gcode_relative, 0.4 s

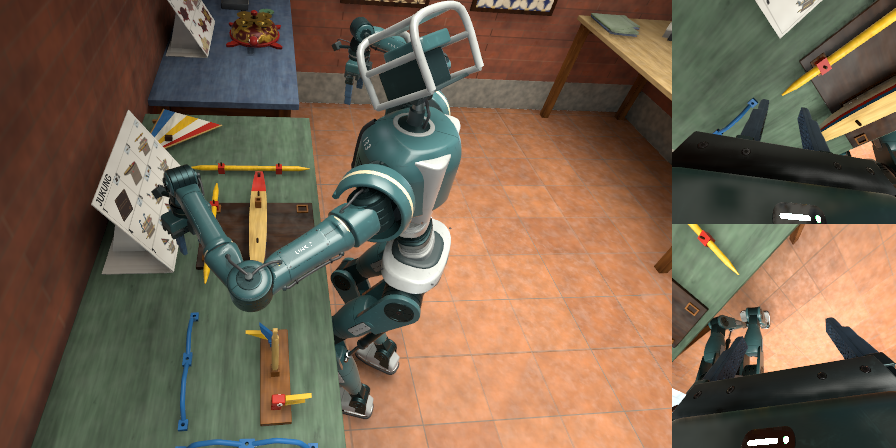R 295 -381 291, 0 0 -100, 0 -100 0, 110. L 461 339 168, 0 0 -100, -39 -92 0, 42. Base. Camera -84 980 1062, 19 -69 -70, -93 -36 9

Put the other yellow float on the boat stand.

M100 (base) 4.1 -3.5 1.0
